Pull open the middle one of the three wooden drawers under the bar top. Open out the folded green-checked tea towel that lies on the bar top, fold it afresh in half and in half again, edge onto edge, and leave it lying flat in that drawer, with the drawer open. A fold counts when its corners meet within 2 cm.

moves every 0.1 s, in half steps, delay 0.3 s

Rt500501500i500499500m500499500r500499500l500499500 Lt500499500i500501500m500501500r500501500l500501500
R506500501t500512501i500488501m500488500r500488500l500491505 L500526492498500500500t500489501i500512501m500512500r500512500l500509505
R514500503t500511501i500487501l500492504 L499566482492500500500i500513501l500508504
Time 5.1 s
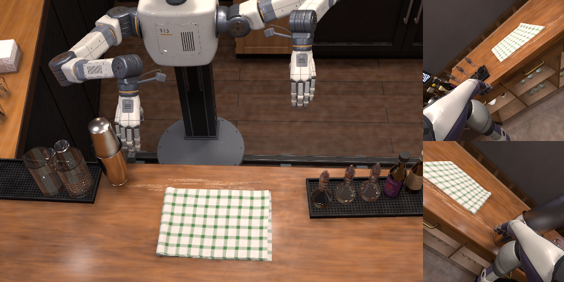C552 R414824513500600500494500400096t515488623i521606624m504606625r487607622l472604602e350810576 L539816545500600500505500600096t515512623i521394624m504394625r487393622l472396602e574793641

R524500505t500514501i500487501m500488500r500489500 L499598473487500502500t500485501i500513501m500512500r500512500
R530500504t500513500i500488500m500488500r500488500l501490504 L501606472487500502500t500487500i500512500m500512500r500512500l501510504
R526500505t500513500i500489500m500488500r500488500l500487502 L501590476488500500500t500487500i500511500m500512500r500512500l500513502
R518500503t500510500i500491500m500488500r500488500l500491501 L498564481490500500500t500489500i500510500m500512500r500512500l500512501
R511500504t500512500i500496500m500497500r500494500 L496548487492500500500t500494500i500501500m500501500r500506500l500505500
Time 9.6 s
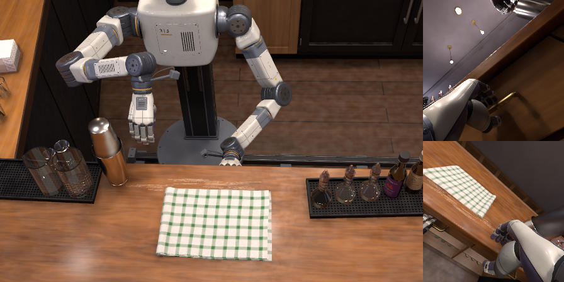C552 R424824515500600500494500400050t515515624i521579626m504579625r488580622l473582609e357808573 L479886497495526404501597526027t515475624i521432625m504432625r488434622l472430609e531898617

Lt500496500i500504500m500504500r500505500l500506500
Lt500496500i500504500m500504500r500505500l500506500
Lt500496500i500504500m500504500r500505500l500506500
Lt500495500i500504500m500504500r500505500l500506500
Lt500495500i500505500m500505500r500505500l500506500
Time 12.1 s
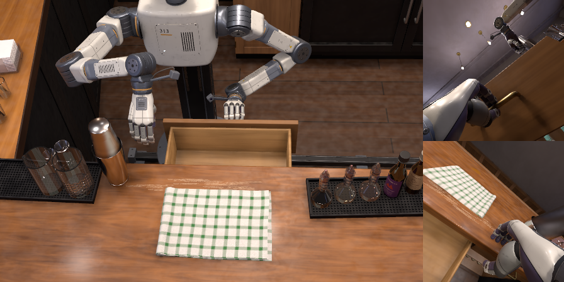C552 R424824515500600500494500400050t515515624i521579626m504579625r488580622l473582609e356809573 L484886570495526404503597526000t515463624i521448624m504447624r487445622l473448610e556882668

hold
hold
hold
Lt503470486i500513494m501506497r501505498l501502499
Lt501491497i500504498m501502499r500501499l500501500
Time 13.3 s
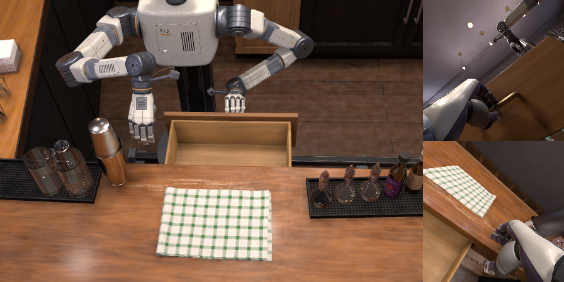C552 R424824515500600500494500400050t515515624i521579626m504579625r488580622l473582609e356808573 L484885575495526403501597526010t515468624i520444624m503442625r487441622l473443610e557880670

Li501498500
Lt500498500
Ll500499500
hold
hold
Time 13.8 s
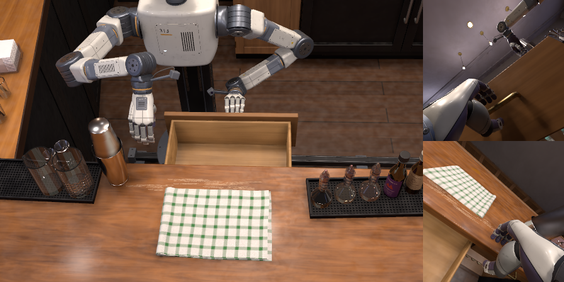C552 R424824515500600500494500400050t515515624i521579626m504579625r488580622l473582609e356808573 L484885575495526404501597526041t515482624i521425625m504425626r487424621l473422609e557880670

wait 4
L499500504
L499500514
L501500525
L503500537
L503500539
L501502527
hold
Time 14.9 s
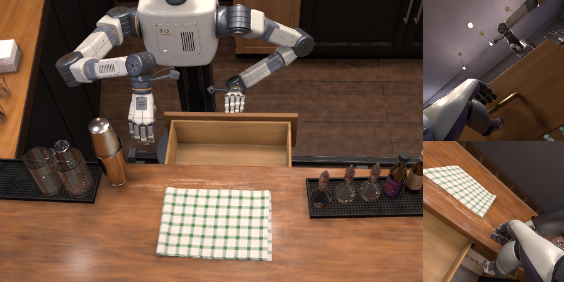C552 R424824515500600500494500400050t515515624i521579626m504579625r488580622l473582609e356808573 L484885580495526404501597526041t515482624i521425625m504425626r487424621l473422609e558878672

hold
hold
hold
R500498500 L500496500
R500490500e500492500 L500490500e503490494
R500480500e500480500 L500480500e503478494
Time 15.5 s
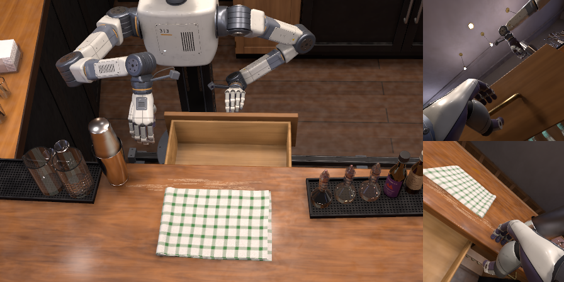C552 R424824515500600500494500400050t515515624i521579626m504579625r488580622l473582609e356808573 L484886583495526404501597526041t515482624i521425625m504425626r487424621l473422609e559876673

R500472500e500470500 L500472500e501468496
R500464500e500464500 L500464500e500462500
R500454500e502456500 L500456500e500456500
R500446500e502450500 L500448500e502452500
R500442500e504446501 L500442500e504450501
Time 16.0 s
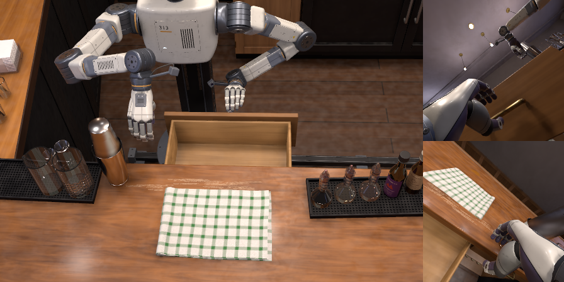C552 R424818515500600500494500400050t515515624i521579626m504579625r488580622l473582609e357803573 L484880583495526404501597526041t515482624i521425625m504425626r487424621l473422609e559870672

R500450500e502452500 L500448500e502454500
R500456502e500456500 L500456500e500456500
R500458500e500456500 L500458500e500456500
R500456500e500454500 L500456500e500456500
R500458500e500458500 L500458500e500458500
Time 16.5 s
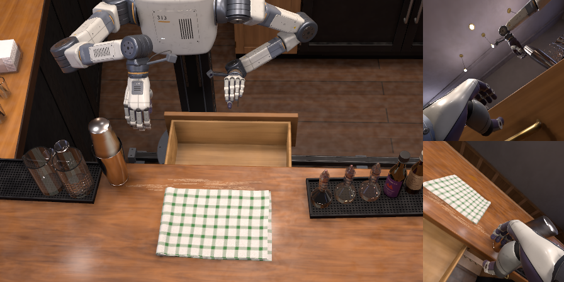C552 R424805515500600500494500400050t515515624i521579626m504579625r488580622l473582609e357790573 L484866583495526404501597526041t515482624i521425625m504425626r487424621l473422609e560858673

R500456500e500458500 L500456500e500458500
R500460500e500458500 L500458500e500458500
R500456500e500456500 L500456500e500456500
R500458500e500458500 L500460500e500456500
R500456500e500456500 L500458500e500456500
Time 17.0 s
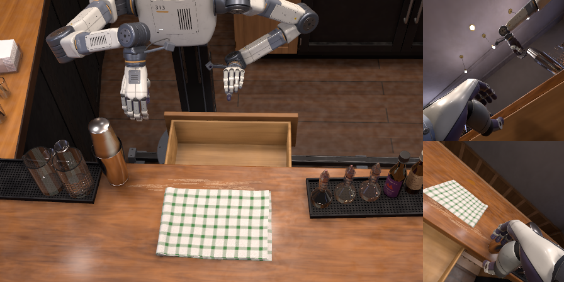C552 R424793515500600500494500400050t515515624i521579626m504579625r488580622l473582609e357779573 L484855583495526404501597526041t515482624i521425625m504425626r487424621l473422609e560847673

R500456500e500456500 L500456500e500456500
R500454500e500454500 L500454500e500456500
R500456500e500456500 L500454500e500456500
R500458500e500458500 L500456500e500456500
R500458500e500458500 L500458500e500456500
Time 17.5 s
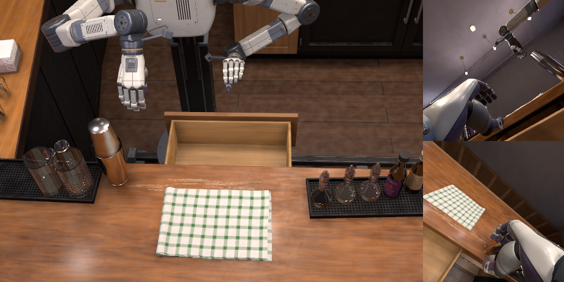C552 R424782515500600500494500400050t515515624i521579626m504579625r488580622l473582609e357767573 L484843583495526404501597526041t515482624i521425625m504425626r487424621l473422609e560835672

R500458500e500458500 L500460500e500458500
R500458500e500458500 L500458500e500458500
R500458500e500458500 L500458500e500458500
R500458500e500458500 L500458500e500458500
R500460500e500458500 L500460500e500458500
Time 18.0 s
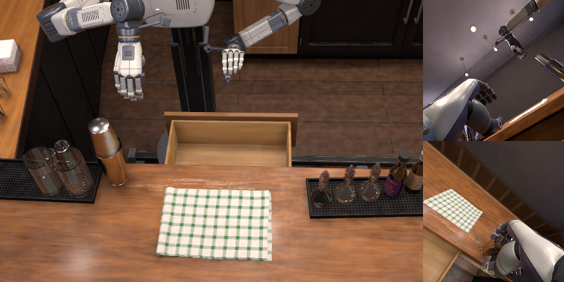C552 R424770515500600500494500400050t515515624i521579626m504579625r488580622l473582609e357756573 L484832583495526404501597526041t515482624i521425625m504425626r487424621l473422609e560824672

R500466500e498462500 L500466500e498460500
R500474500e498470500 L500474500e498466500
R500486500e498482500 L500484500e498478500
R500494500 Le500492500
hold
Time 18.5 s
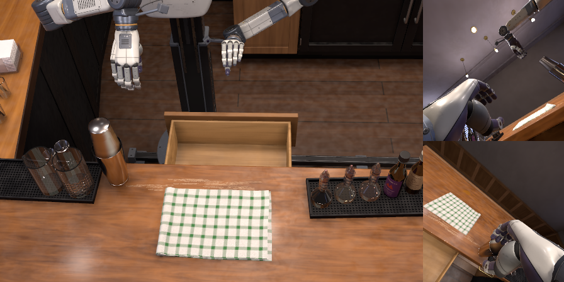C552 R424761515500600500494500400050t515515624i521579626m504579625r488580622l473582609e357746573 L484823583495526404501597526041t515482624i521425625m504425626r487424621l473422609e559813672

hold
hold
hold
B500501500
B500507500
B500518500
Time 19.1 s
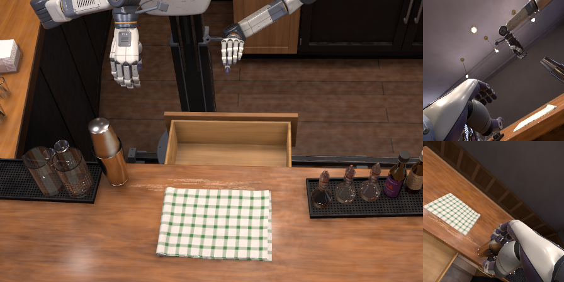C552 R424760515500600500494500400050t515515624i521579626m504579625r488580622l473582609e357745573 L484822583495526404501597526041t515482624i521425625m504425626r487424621l473422609e559812672

L504500499 B501531500
B501542499
B500551499
B500558499
B501562500
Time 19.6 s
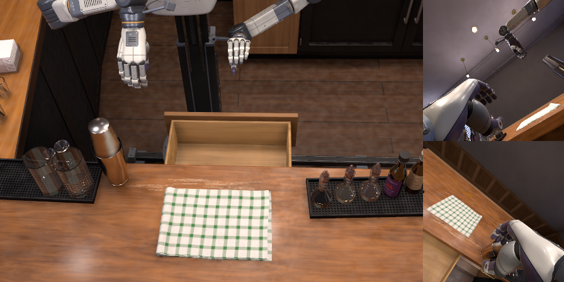C552 R435760514501600500494500400050t515515624i521579626m504579625r488580622l473582609e368745573 L495822582495526404502597526041t515482624i521425625m504425626r487424621l473422609e571813671

B501564500
B501563499
B501560499
B500555499
B500547499
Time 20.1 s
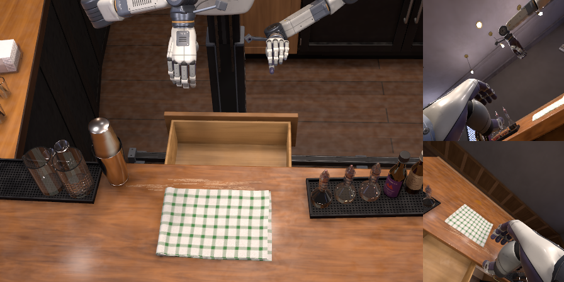C552 R466760512500600500494500400050t515515624i521579626m504579625r488580622l473582609e395745571 L526822580494526404501597526041t515482624i521425625m504425626r487424621l473422609e598812670

B500538500
R490500500 B500527500
B501515500
hold
hold
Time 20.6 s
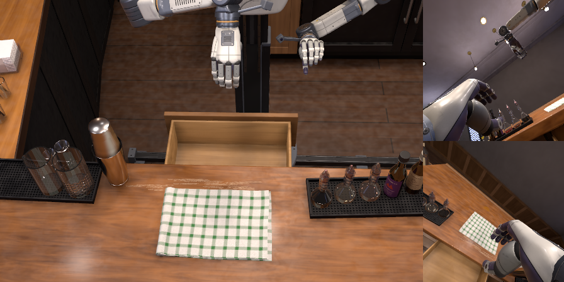C552 R493760510500600500494500400050t515515624i521579626m504579625r488580622l473582609e423745569 L553822578494526404501597526041t515482624i521425625m504425626r487424621l473422609e626812667

hold
hold
hold
hold
hold
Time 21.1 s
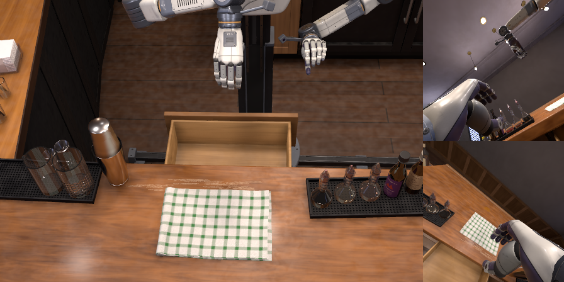C552 R493760510500600500494500400050t515515624i521579626m504579625r488580622l473582609e426745569 L554822578494526404502597526041t515482624i521425625m504425626r487424621l473422609e630812667

hold
hold
hold
hold
R506502499500500498500
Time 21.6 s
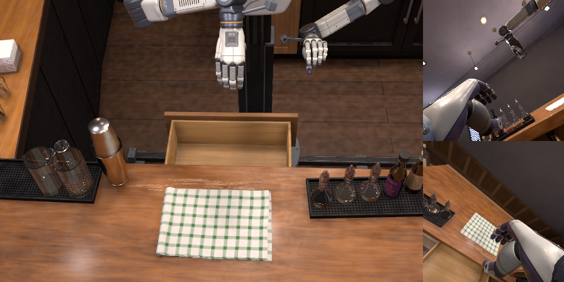C552 R494760510500600500494500400050t515515624i521579626m504579625r488580622l473582609e427745569 L555822578494526404501597526041t515482624i521425625m504425626r487424621l473422609e630812667

R512506500502500492500
R522510502505500483500e498506500
R534512503509502473500e498508500
R546514505513504464500e498514498
R560516507517506452500e496522497
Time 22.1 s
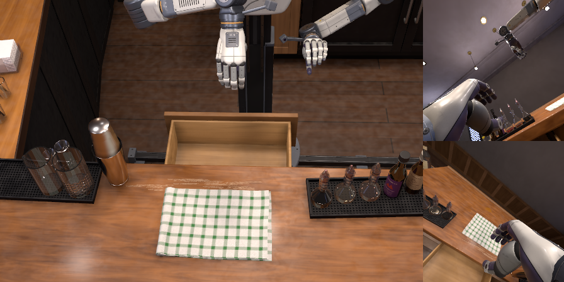C552 R497762510506600502494502400050t515514624i521579626m504579625r488580622l473582609e427746569 L555822578494526404501597526041t515482624i521425625m504425626r487424621l473422609e630813667

R569514511523508443500e492526498
R577506513529512432500e492530498
R581492516537516424500e492534498
R579480513548520418500e496536497
R575462510558526411500e494540499
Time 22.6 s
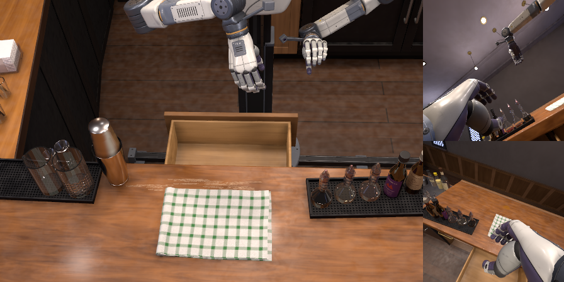C552 R512764512543589514493519402050t515514624i521579626m504579625r488580622l473582609e426750568 L555822578494526404501597526041t515482624i521425625m504425626r487424621l473422609e630812667

R565446500567530407500e492542500 Le498500500
R547434487578532401500e492546500
R524426468591534397500e491548502
R500424449599534397500e493548503
R472432425608534396500e493548505
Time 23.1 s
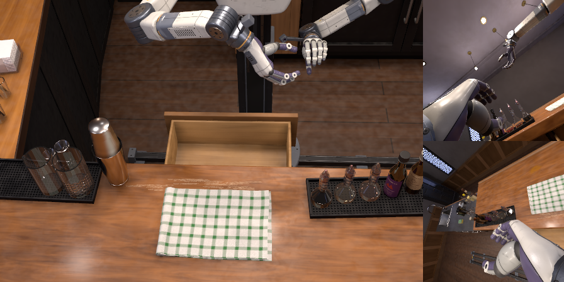C552 R534750514596510524511570429050t515514624i521579626m504579625r488580622l473582609e425761568 L555822578494526404501597526041t515482624i521425625m504425626r487424621l473422609e630812667

R445448406614534396500e493550507
R420476389618532394500e494556509
R399508379620532393500e494556511
R385546376619530392500e493554513
R378580383617530390500
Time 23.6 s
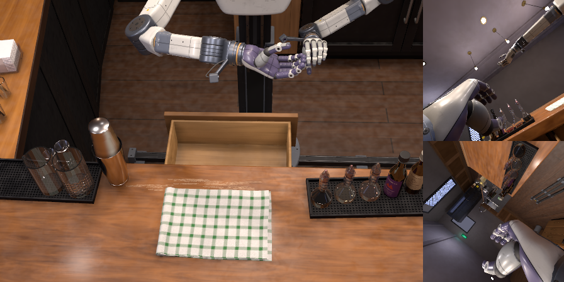C552 R527732495569434470566574488050t515514624i521579626m504579625r488580622l473582609e423771569 L555822578494526404501597526041t515482624i521425625m504425626r487424621l473422609e630813667

R379614397612530393500
R384640416608532395500e495546515
R394658439601534399500e495542515
R406668461594538404500e495538515
R418672484588540411500e497540516
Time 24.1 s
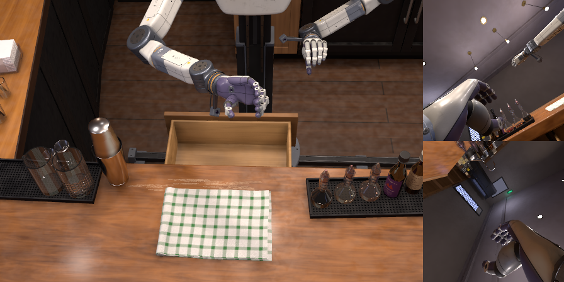C552 R491756462491486401597477495050t515514624i521579626m504579625r488580622l473582609e422786573 L555822578494526404501597526041t515482624i521425625m504425626r487424621l473422609e630812667

R432666503581540420500e497536516
R448654518573538429500e497532516
R460636529565538439500e497526514
R469616535557536450500e498520512
R479598537547530458500e498518510
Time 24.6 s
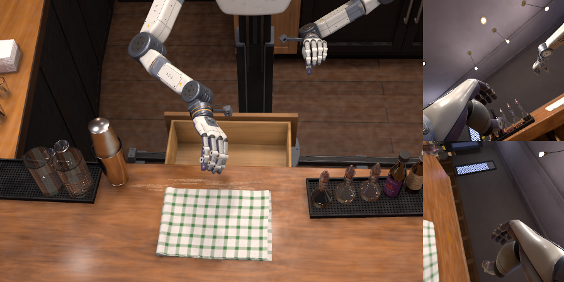C552 R471802459483568429548443434050t515514624i521579626m504579625r488580622l473582609e420796577 L555822578494526404501597526041t515482624i521425625m504425626r487424621l473422609e630813667

R485578534539526467500e498514510
R490560529529520475500e499512506
R494538521521514484500e499506504
R495522513512508492500
hold
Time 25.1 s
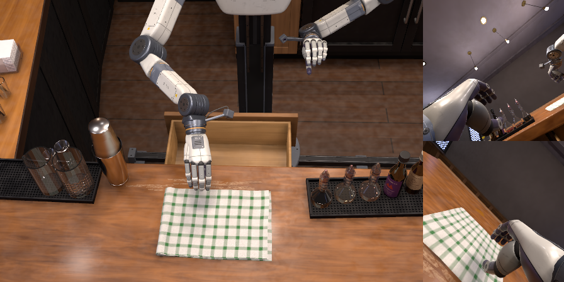C552 R466827470500593464509464407050t515514624i521579626m504579625r488580622l473582609e420800579 L555822578494526404501597526041t515482624i521425625m504425626r487424621l473422609e630813667

hold
hold
hold
R501502496502502500500
R501504486512508500500
R501506474521516498500
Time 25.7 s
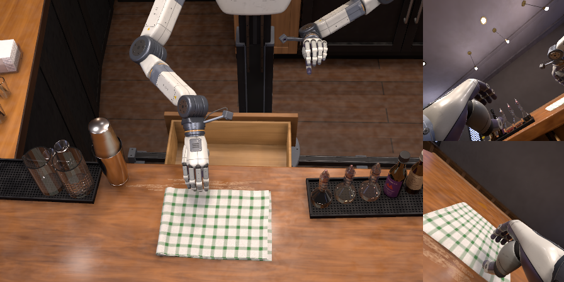C552 R466830471502595469505469405050t515514624i521579626m504579625r488580622l473582609e420801580 L555822578494526404501597526041t515482624i521425625m504425626r487424621l473422609e630812667

R500510467527520499500
R500518467527520499500
R500530467527520499500
R499540471525520499500
R500546480516514499500
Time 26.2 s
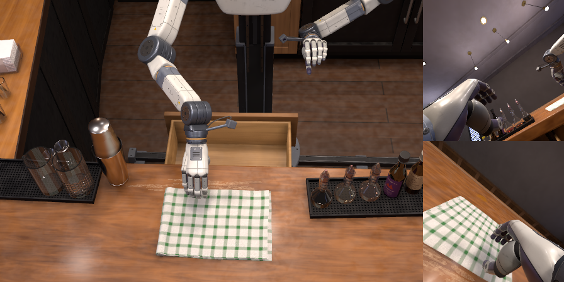C552 R466833466500599486492486401050t515514624i521579626m504579625r488580622l473582609e432794572 L555822578494526404501597526041t515482624i521425625m504425626r487424621l473422609e630813667

R498546487508508502500
R499538496504504501500
R498526500
R498518500
R498514500
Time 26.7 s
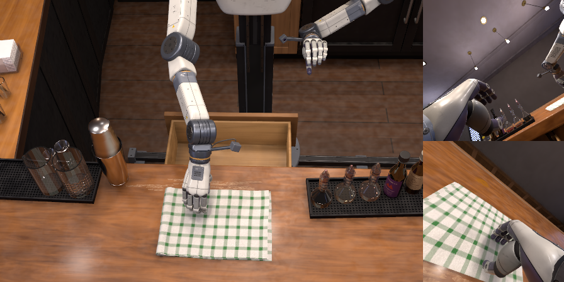C552 R466844462500600500481500402050t515514624i521579626m504579625r488580622l473582609e451787566 L555822578494526404501597526041t515482624i521425625m504425626r487424621l473422609e630813667

R500508500
hold
Ri500501500
hold
hold
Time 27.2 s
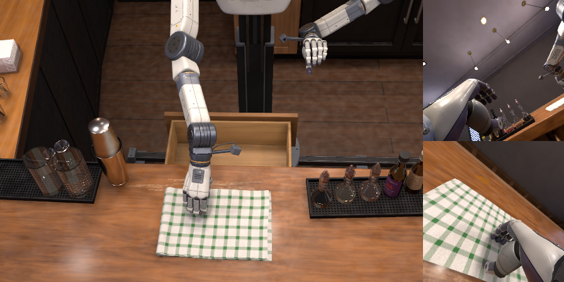C552 R465846462500600500481500402050t515514624i521579626m504579625r488580622l473582609e452787566 L555822578494526404501597526041t515482624i521425625m504425626r487424621l473422609e630812667

hold
R491508506500494500500 L499498453
R483508513500486500500 L495496409
R474510519502478500500 L493496387
R469510525502474500500 L491496386
R464508528502472500500 L493496391
R464508530502472500500 L494494393502502498500
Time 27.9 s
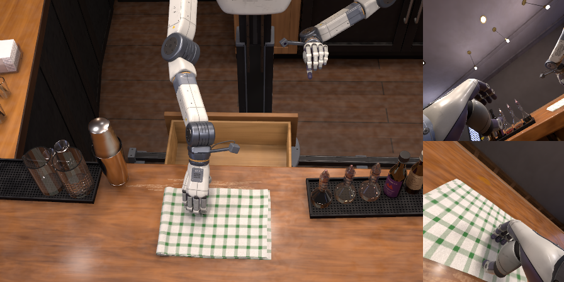C552 R464846463500600499487499401050t516515624i521580626m504580625r488580622l473582609e444791568 L554822566494526404501597526041t515482624i521425625m504425626r487424621l473422609e626819660

R466508530502472500500t498498500i500500499 L495496397511506494500
R468510528500472500500 L496496404520510490500
R468508528500470500500 L494496424525516486500
R466508528502470500500t497498500i500499500e455506520 L495496444527518485500e534470439
R466508528502470500500t497497500i500499501m500499500e458502518 L494494458530518483500
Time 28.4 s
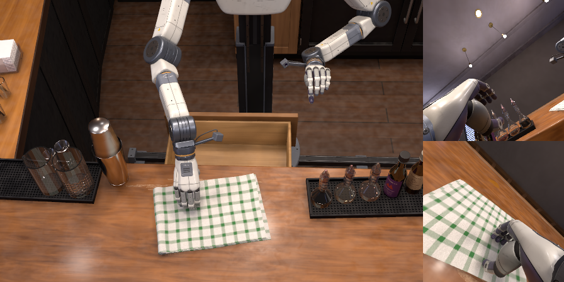C552 R457846469500600500509500400049t516515624i521580625m504580625r488580622l473582609e432796573 L553821541493529404503596528041t515482624i521425625m504425626r487424621l473422609e621827647

R468508526502470500500 L494494466532520484500
R471508525502470498500t498497500 L493496472530520483500
R471508525502470498500t498496500 L497496473529518485500
R471508525500472500500 L496496477529518485500
R470508527500472500500 L496496479532518484500
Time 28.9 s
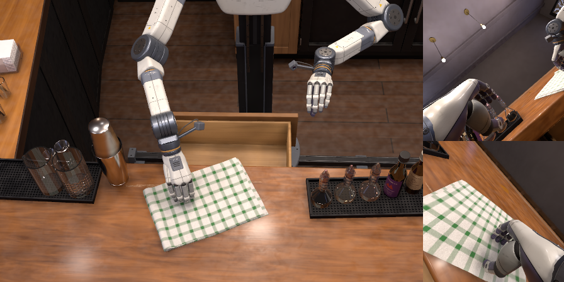C552 R449846476500600499537500407049t515516624i521579625m504579625r488580622l473582609e420798578 L551820526484555418524583551041t515482624i521425625m504425626r487424621l473422609e631816627

R471508525502472500500 L496498481532518484500
R473508521502472500500 L495498483531518486500
R478508518502476500500 L495498485529518485500
R482504517502480500500t499496500 L497496485529518485500
R490484510502488500500 L497498485531518486500
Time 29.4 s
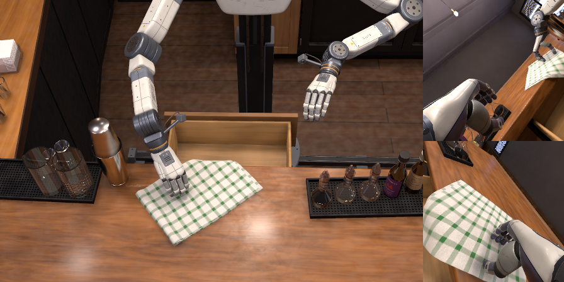C552 R443846482500600499559499419049t514515624i521579626m504579625r488580622l473582609e415798581 L549821521482577438544563565041t515482624i521425625m504425626r487424621l473422609e639796612

R503460505t500497500 L494498487531518486500
R530440502500494500500t501501500 L492498488529518485500
R554438504500488500500t501503500 L494496491529518485500
R576448509500480500500 L495496493531518486500
R588460511500474500500t501502500 L495498493529518485500
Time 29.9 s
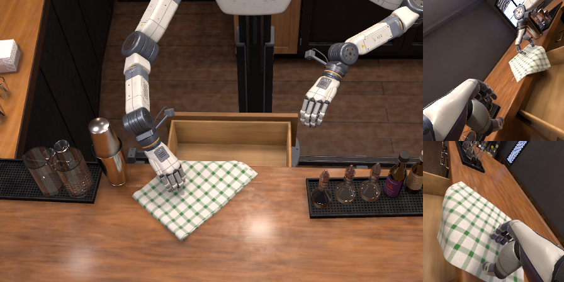C552 R441842485500600500568500426053t514511624i521579626m504579625r488580622l473582609e413797581 L549821519485591461560540569041t515482624i521425625m504425626r487424621l473422609e639785602

R593472512500472500500 L493500493527518487500
R593482512502470500500 L493500495525516486500
R589488513500470500500e541488477 L494500497523514488500e477484463
R581492512500474500500 L496498497518510491500
R567496511500478500500 L498498498509506496500
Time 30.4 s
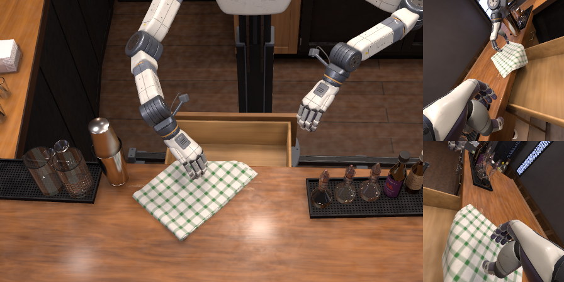C552 R460830487500600500580500440050t515514624i521579626m504579625r488580622l473582609e419794577 L547820517494599487575513565041t515482624i521425625m504425626r487424621l473422609e633779591

R553498508500482500500
R531500506500490498500 L500500500500500500500
R512500502
hold
R498500500500500500500
